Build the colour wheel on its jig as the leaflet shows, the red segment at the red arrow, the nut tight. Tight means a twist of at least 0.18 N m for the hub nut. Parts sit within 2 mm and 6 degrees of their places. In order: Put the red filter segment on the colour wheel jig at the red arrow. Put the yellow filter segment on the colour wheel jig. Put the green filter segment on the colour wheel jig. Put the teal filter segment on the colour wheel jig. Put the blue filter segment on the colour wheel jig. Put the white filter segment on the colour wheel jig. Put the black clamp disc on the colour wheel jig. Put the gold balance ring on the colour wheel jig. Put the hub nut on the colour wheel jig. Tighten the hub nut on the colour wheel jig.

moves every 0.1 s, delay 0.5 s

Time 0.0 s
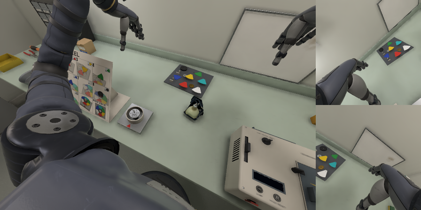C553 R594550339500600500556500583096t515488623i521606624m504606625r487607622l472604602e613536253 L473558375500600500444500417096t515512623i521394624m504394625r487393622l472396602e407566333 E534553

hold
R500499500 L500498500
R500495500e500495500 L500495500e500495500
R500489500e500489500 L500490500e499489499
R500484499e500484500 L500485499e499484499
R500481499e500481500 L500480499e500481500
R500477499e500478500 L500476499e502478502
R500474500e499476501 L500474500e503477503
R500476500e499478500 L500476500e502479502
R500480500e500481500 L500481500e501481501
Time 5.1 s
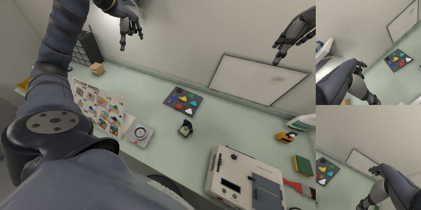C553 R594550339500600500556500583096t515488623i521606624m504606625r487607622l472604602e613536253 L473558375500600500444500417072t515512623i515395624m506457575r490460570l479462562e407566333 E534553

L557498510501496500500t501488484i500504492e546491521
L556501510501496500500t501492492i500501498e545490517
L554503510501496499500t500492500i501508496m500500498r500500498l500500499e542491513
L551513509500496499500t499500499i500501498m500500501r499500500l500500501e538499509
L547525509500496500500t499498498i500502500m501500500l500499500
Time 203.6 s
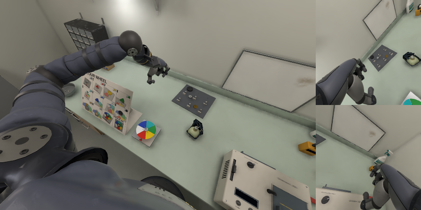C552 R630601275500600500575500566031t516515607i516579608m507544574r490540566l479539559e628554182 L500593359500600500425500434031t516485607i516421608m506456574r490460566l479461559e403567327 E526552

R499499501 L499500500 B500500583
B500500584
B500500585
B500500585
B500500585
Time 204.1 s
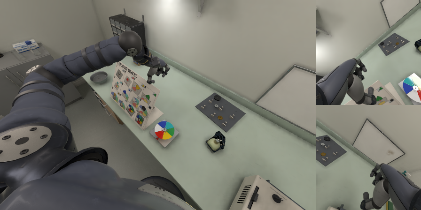C552 R630601275500600500575500566031t516515607i516579608m507544574r490540566l479539559e628553179 L500594359500600500425500434031t516485607i516421608m506456574r490460566l479461559e405567328 E526552

B500500584
B500500582
B500500579
B500500576
R500500499 B500500572
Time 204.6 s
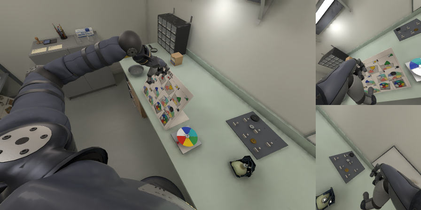C552 R630601275500600500575500566031t516515607i516579608m507544574r490540566l479539559e628553179 L500594359500600500425500434031t516485607i516421608m506456574r490460566l479461559e405567328 E526552

B500500567
B500500562
B500500557
B500500551
R501500499 L501500500 B500500544
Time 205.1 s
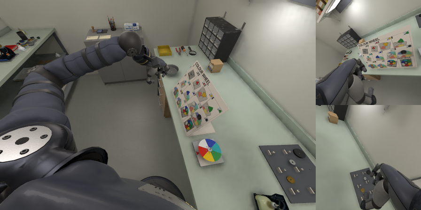C552 R630601275500600500575500566031t516515607i516579608m507544574r490540566l479539559e628553179 L500594359500600500425500434031t516485607i516421608m506456574r490460566l479461559e405567328 E526552

B500500537
L501499499 B500500530
R500500499 L501499499 B500500522
B500500514
R501500498 L501500500 B500500507
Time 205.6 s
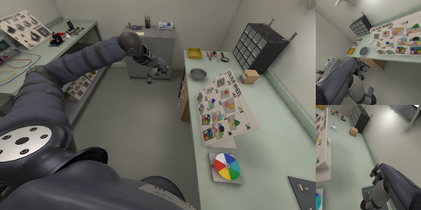C552 R630601275500600500575500566031t516515607i516579608m507544574r490540566l479539559e628553179 L500594359500600500425500434031t516485607i516421608m506456574r490460566l479461559e405567328 E526552

hold
hold
hold
hold
E497500
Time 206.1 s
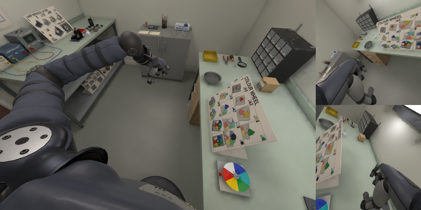C552 R630601275500600500575500566031t516515607i516579608m507544574r490540566l479539559e628554179 L500593359500600500425500434031t516485607i516421608m506456574r490460566l479461559e405567328 E526552

E481500
E453500
E420500
E389500
E366500
E352500
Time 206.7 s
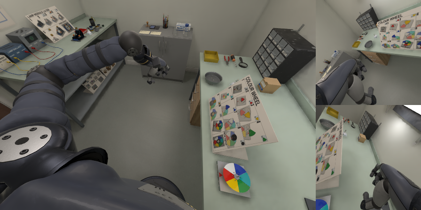C552 R630601275500600500575500566031t516515607i516579608m507544574r490540566l479539559e627554178 L500594359500600500425500434031t516485607i516421608m506456574r490460566l479461559e405567329 E526552

E350500
E359500
E379500
E408500
E444500
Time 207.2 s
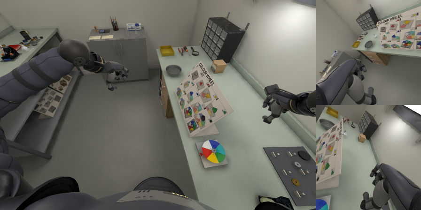C552 R607601317500600500547500588031t516515607i516579608m507544574r490540566l479539559e638554226 L456593352500600500452500412031t516485607i516421608m506456574r490460566l479461559e378567290 E506552

hold
hold
hold
hold
hold
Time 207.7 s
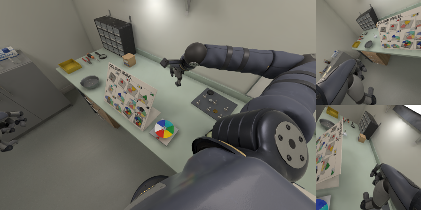C552 R514601368500600500471500596031t516515607i516579608m507544574r490540566l479539559e601554326 L384593286500600500528500404031t516485607i516421608m506456574r490460566l479461559e372567187 E460552

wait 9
Re501501499
Re500501499
Re500501500
Re500500500
Re500500500
Re500500500
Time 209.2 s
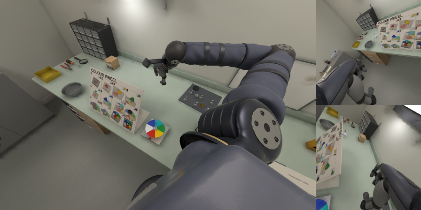C552 R501601369500600500462500592031t516515607i516579608m507544574r490540566l479539559e592554335 L379593274500600500537500407031t516485607i516421608m506456574r490460566l479461559e377567175 E455552

Re500500500
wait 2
R509497506500501500500t499496505i499504506
R518494514500503500500
R530494524500505500500
R538496532500507500500t500499502
R543498535500509500500
R544499535500509500500e514514482
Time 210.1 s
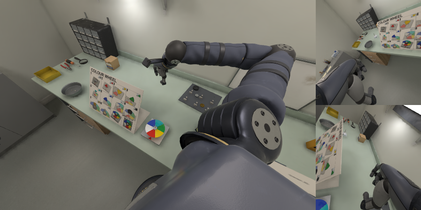C552 R502601369500600500462500592031t516515607i516579608m507544574r490540566l479539559e592554335 L379593274500600500537500407031t516485607i516421608m506456574r490460566l479461559e377567175 E455552

R544499533500509500500e510513485
R542499532500509500500e507509489
R542500532501509499500e505506492
R542501534501509499500e503504495
R542501535500509500500
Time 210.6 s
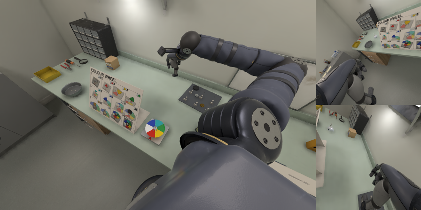C552 R517599382500600500472500596037t515511613i515583614m507544574r490540566l479539559e599559327 L379593274500600500537500407031t516485607i516421608m506456574r490460566l479461559e377567175 E455552

R541501535500509500500
R541504535501509500500
R541509534501509500500
R540518531501509499500e496499506
R537528528501509499500
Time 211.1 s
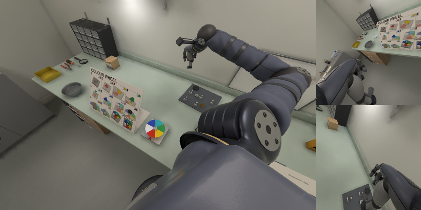C552 R543599402500600500489500599037t515511613i515583614m507544574r490540566l479539559e602564322 L379593274500600500537500407031t516485607i516421608m506456574r490460566l479461559e377567175 E455552

R531537524501509500500
R525545521500509500500
R520550517500509499500
R516552513501509499500
R511553510501509500500
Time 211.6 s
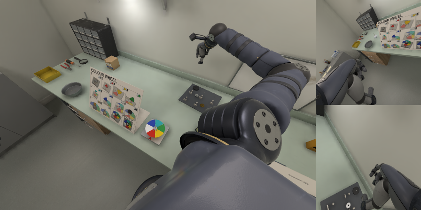C552 R563603418500600500504500600037t515511613i515583614m507544574r490540566l479539559e601562324 L379593274500600500537500407031t516485607i516421608m506456574r490460566l479461559e377567175 E455552

R508553508501509500500
R505553505501508500500e470501526 Le501500500
R503553503500508500500e469513522
R502554500500508500500e470521520
R501549499500507500500
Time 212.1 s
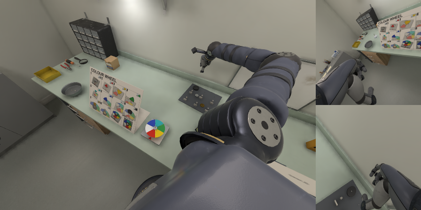C552 R577629429500600500522500597037t515511613i515583614m507544574r490540566l479539559e596558331 L379593274500600500537500407031t516485607i516421608m506456574r490460566l479461559e377567175 E455552

R500535500500505500500
R500524500500503500500
R500516499500502500500
R500510499
R499505500
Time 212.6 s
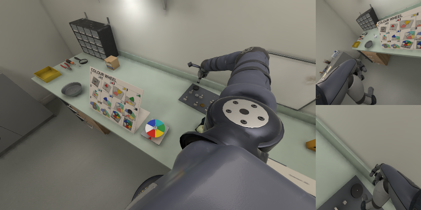C552 R580656432500600500536500593037t515511613i515583614m507544574r490540566l479539559e581559343 L379593274500600500537500407031t516485607i516421608m506456574r490460566l479461559e377567175 E455552

hold
hold
hold
hold
hold
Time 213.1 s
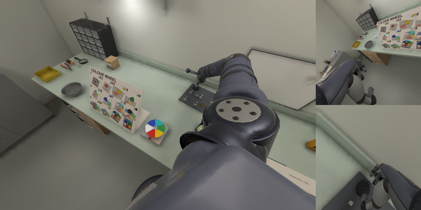C552 R579666432499600500540500592037t515511613i515583614m507544574r490540566l479539559e573567347 L379593274500600500537500407031t516485607i516421608m506456574r490460566l479461559e377567175 E455552

hold
R500499500
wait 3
R502501497
R504503495
R504507496
R501512498
R499514499
R499514500
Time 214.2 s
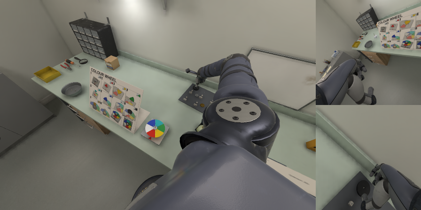C552 R579666432500600500540500592037t515511613i515583614m507544574r490540566l479539559e573567347 L379593274500600500537500407031t516485607i516421608m506456574r490460566l479461559e377567175 E455552

R500510500
R500507500t500501497i500498497
R501503500t500503500i500497500r500500499
R500502500t500501498i500499498r499500500
R500502500i500500499r499500500
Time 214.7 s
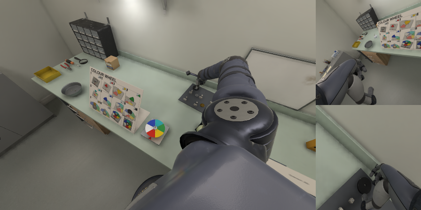C552 R580671430500600500540500592037t515511613i515583614m507544574r490540566l479539559e571570347 L379593274500600500537500407031t516485607i516421608m506456574r490460566l479461559e377567175 E455552

R499502500r500500501
hold
R500501499
hold
R500500500t501505496i501495496
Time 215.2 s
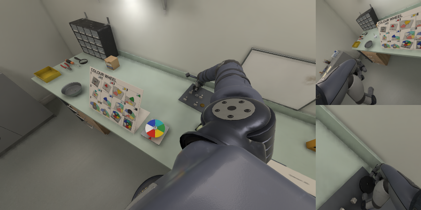C552 R581674430500600500540500592034t515513612i515580613m507544574r490540566l479539559e569574347 L379593274500600500537500407031t516485607i516421608m506456574r490460566l479461559e377567175 E455552

hold
hold
Rt499499502i500499501r500500499
Rt499501503i500496501m500500498r500500497l500501498
Rt500504502i501493500m500500497l501500497
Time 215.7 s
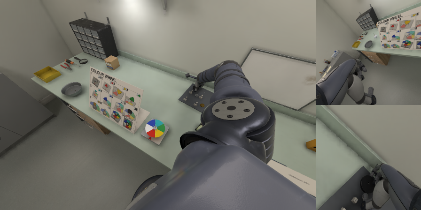C552 R580675430500600500540500592034t515513610i515581611m507544574r490540567l479539560e569574347 L379593274500600500537500407031t516485607i516421608m506456574r490460566l479461559e377567175 E455552

Rt500506500r500500497l501501497
Rm500500497r500500497l501501497
Rm500500497r500500497
Rt501506499m500500497r500500497l500500498
R500499499m500500497r500500497l500500498
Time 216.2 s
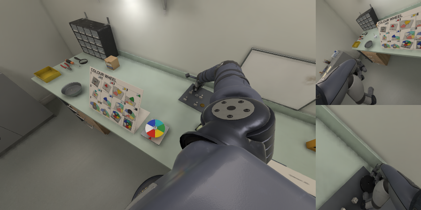C552 R580675430500600500540500592031t515515609i516579609m507544574r490540566l479539559e569574347 L379593274500600500537500407031t516485607i516421608m506456574r490460566l479461559e377567175 E455552

R500497500
R500495500m500500497r500501497l500501498
R500494500
R500492500m500500497l500501498
R500490500
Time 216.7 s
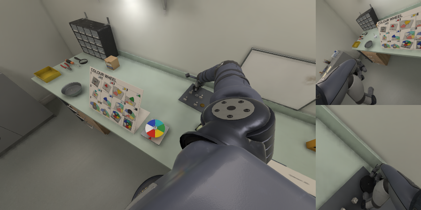C552 R580675430500600500540500592030t515515610i516578609m507544568r490540561l479540555e569574347 L379593274500600500537500407031t516485607i516421608m506456574r490460566l479461559e377567175 E455552

R501490499m500501498r499501499l500501499
R500492500
R501495500
R500497500r500502499
R500499500
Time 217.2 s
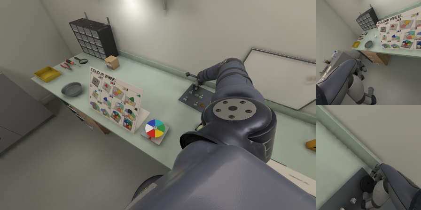C552 R580672430500600500540500592030t515515610i516578609m507544564r490541557l478541552e570572347 L379593274500600500537500407031t516485607i516421608m506456574r490460566l479461559e377567175 E455552

hold
hold
R500488500
R498474499
R494460493
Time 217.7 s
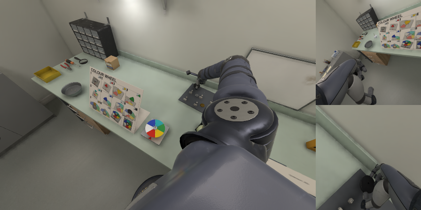C552 R581669430500600500540500592031t515515610i516578609m507545563r490543556l478542551e573569347 L379593274500600500537500407031t516485607i516421608m506456574r490460566l479461559e377567175 E455552

R488453485
R481454476
R474461469
R468472463
R465481460
R464490458
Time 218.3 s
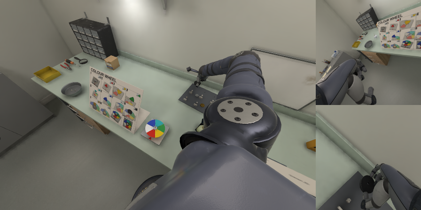C552 R579660429500600500540500592031t515515610i516578609m507545563r490543556l478542551e580562344 L379593274500600500537500407031t516485607i516421608m506456574r490460566l479461559e377567175 E455552

R463496457
R463499456
R463500456
R463502456
R463502456
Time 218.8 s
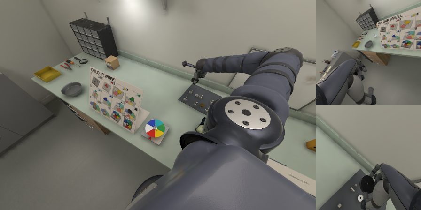C552 R567642415500600501540499591031t515516610i516578609m507545563r490543556l478542551e596554331 L379593274500600500537500407031t516485607i516421608m506456574r490460566l479461559e377567175 E455552

R463501456
R463500457
R463501457
R463501456
R463501457e467508526
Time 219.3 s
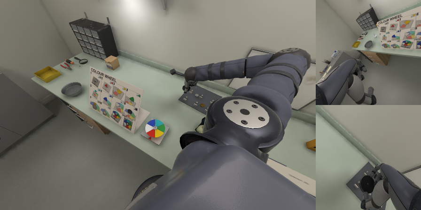C552 R546640390500600501540499592031t515516610i516578609m507545563r490543556l478542551e597554330 L379593274500600500537500407031t516485607i516421608m506456574r490460566l479461559e377567175 E455552

R462500458e460507528
R463500458
R464504456
R464508459
R465512461e439522517
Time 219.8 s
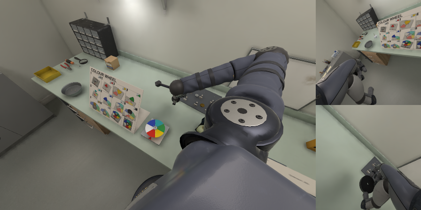C552 R528640369500600500540500592030t515516610i516578609m507545563r490543556l478542551e588557338 L379593274500600500537500407031t516485607i516421608m506456574r490460566l479461559e377567175 E455552

R470516466e444523510
R477520473e455522504
R487522483
R495521491
R499516497
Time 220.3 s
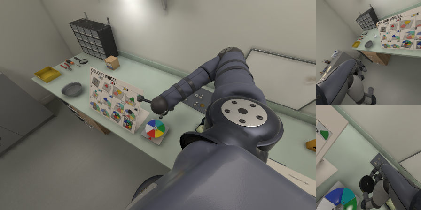C552 R506642344500600500540500592030t515516610i516577609m507545563r490543556l478542551e563564352 L379593274500600500537500407031t516485607i516421608m506456574r490460566l479461559e377567175 E455552

R500510500i500496499
hold
R499501500
L500500499
hold
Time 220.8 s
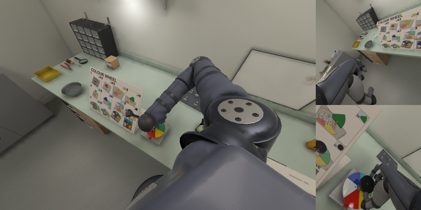C552 R496652332500600500540500591030t515516610i516577609m507545563r490543556l478542551e543575354 L379593274500600500537500407031t516485607i516421608m506456574r490460566l479461559e377567175 E455552

hold
hold
R500501500
R501503500
R501505500 L500500500
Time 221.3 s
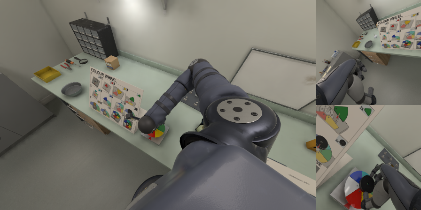C552 R496655332500600500540500592030t516516610i516578609m507545563r490543556l478542551e543576354 L379593274500600500537500407031t516485607i516421608m506456574r490460566l479461559e377567175 E455552

R501504501
R501503500
R501502500
R500504500
R500505500
R500506499
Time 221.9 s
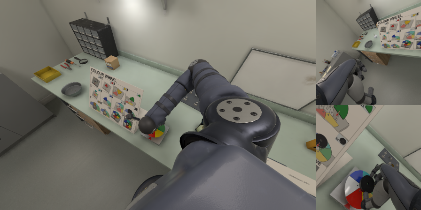C552 R496656332500600500540500592030t516516610i516578609m507545563r490543556l478542551e543577354 L379593274500600500537500407031t516485607i516421608m506456574r490460566l479461559e377567175 E455552

R500505500
R501506500
R501506500
R500506500
R500505500
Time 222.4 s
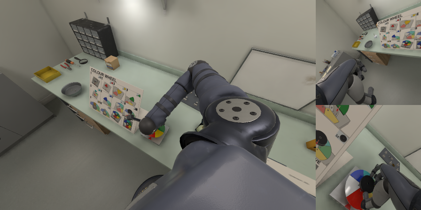C552 R496658332500600500540500592030t516516610i516578609m507545563r490543556l478542551e543578353 L379593274500600500537500407031t516485607i516421608m506456574r490460566l479461559e377567175 E455552

R500505500e496500500
R500505500
R500505500
R501505500
hold
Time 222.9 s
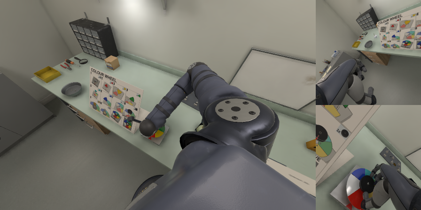C552 R496661332500600500540500592030t516516610i516578609m507545563r490543556l478542551e542579353 L379593274500600500537500407031t516485607i516421608m506456574r490460566l479461559e377567175 E455552

hold
R500500500
hold
Rt501506498i500495499
hold
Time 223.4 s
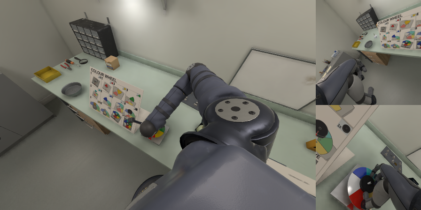C552 R496664332500600500540500592030t516516609i516578609m507545563r490543556l478542551e541580353 L379593274500600500537500407031t516485607i516421608m506456574r490460566l479461559e377567175 E455552

R500500500
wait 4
Rt500503500i500497500
R500501501t499500500i500499500
Rt500498502i500501502
Rt500498504i500503505
Rt500499503
Rt499500502
Rt499499502
Ri499503502
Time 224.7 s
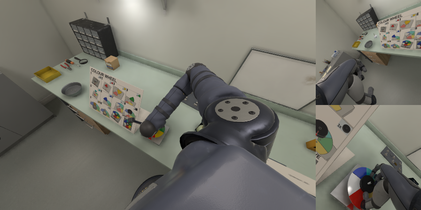C552 R496664332500600500540500592031t516516609i516578610m507545563r490543556l478542551e541580353 L379593274500600500537500407031t516485607i516421608m506456574r490460566l479461559e377567175 E455552

R500502500t499499502
R500501500i499504502
R501500500 L500500501
R501499500
R501496500t501499500
R500492500500500500500
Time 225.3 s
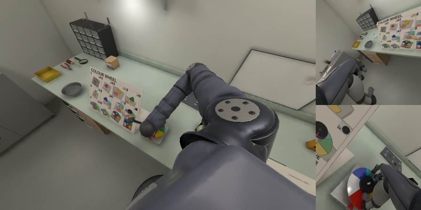C552 R496663332500600500540500592033t515514612i516579613m507545563r490543556l478542551e541580353 L379593274500600500537500407031t516485607i516421608m506456574r490460566l479461559e377567175 E455552

R500489500i500500499m500499504r500498503l501498502
R500488500t500499500m500498507r500499503l500499502
R500491500m500498508r500498507l501498506
R500496500t500499499m500500506r500500504l500500504
Rm500501504r500499503l500499502
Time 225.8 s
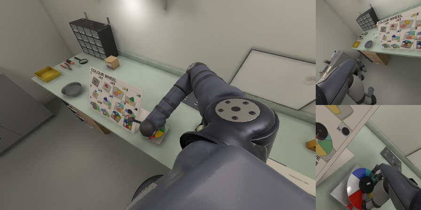C552 R496662332500600500540500592036t514513614i515583615m507545563r490543556l478542551e541579353 L379593274500600500537500407031t516485607i516421608m506456574r490460566l479461559e377567175 E455552

Rm500501503r500500502l500500502
Rr500500502
Rr500500502
Rr500500502l500500502
hold
